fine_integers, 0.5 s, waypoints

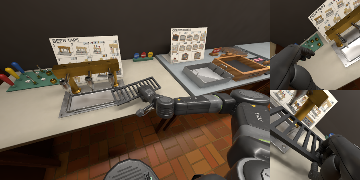R 488 -186 42, 46 -1 -89, 88 17 45, 1, tips 17 34 106, 18 55 109, 7 45 63, -10 43 56, -22 41 51. L 390 320 380, 0 0 -100, -100 0 0, 96, tips 15 12 123, 21 -106 124, 4 -106 125, -13 -107 122, -28 -104 102. Base. Head -17 38. Camera 159 -26 480, 64 -23 -73, -29 -95 5
48827,-18639,4152,17668,20914,4213,69,1740,3421,10596,1849,5511,10907,672,4470,6255,-1001,4280,5582,-2178,4136,5083,38997,31954,37964,22201,-22203,-3,9600,1503,1199,12308,2111,-10566,12424,395,-10619,12530,-1255,-10691,12154,-2814,-10439,10221,0,0,0,-3017,6592

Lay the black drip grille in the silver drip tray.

49767,809,3851,20059,20155,3176,0,1840,3924,10497,2131,4414,10077,674,4475,6250,-1014,4307,5572,-2135,4138,5074,39097,32090,37820,22187,-22184,-26,9600,1503,1198,12309,2111,-10566,12424,395,-10619,12530,-1256,-10691,12154,-2814,-10439,10221,-27,1,0,-3014,6593
